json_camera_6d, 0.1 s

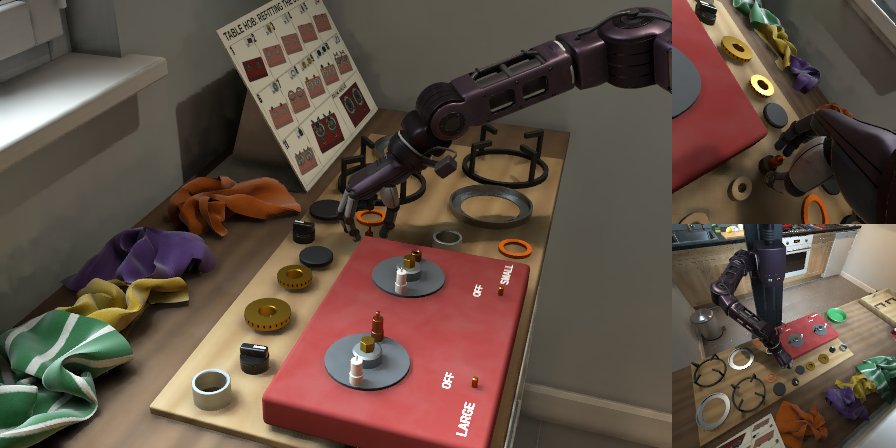R 48 12 1092, 0 87 49, -100 2 -5, 26, tips 13 20 104, 20 58 105, 5 59 105, -8 33 55, -18 33 50. Base. Camera 586, 0 -87 -49
{"arm": {"position": [0.048, 0.012, 1.092], "rotation": [0.057, 0.489, -0.870, -0.998, 0.025, -0.052], "gripper": 0.026, "thumb": [0.013, 0.020, 0.104], "index": [0.020, 0.058, 0.105], "middle": [0.005, 0.059, 0.105], "ring": [-0.008, 0.033, 0.055], "little": [-0.018, 0.033, 0.050]}, "base": [0.000, 0.000, 0.000]}

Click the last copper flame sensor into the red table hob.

{"arm": {"position": [0.049, 0.012, 1.092], "rotation": [0.057, 0.490, -0.870, -0.998, 0.024, -0.052], "gripper": 0.025, "thumb": [0.013, 0.022, 0.104], "index": [0.020, 0.056, 0.105], "middle": [0.005, 0.057, 0.105], "ring": [-0.008, 0.033, 0.055], "little": [-0.018, 0.033, 0.050]}, "base": [0.000, 0.000, 0.000]}
